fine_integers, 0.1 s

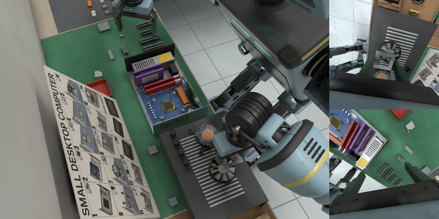R 401 -278 957, 0 0 -100, 70 -71 0, 110. L 397 237 946, 0 0 -100, 99 -14 0, 50. Base. Camera 668 400 1641, -24 -45 -86, -87 50 -2
40082,-27835,95672,-29029,-11926,-29,11000,39742,23702,94605,-23741,-20542,2,5034,0,0,0

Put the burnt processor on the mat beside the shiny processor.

40317,-26048,95272,-29380,-11034,-31,7000,39764,23675,94610,-23714,-20556,20,4395,1,4,1
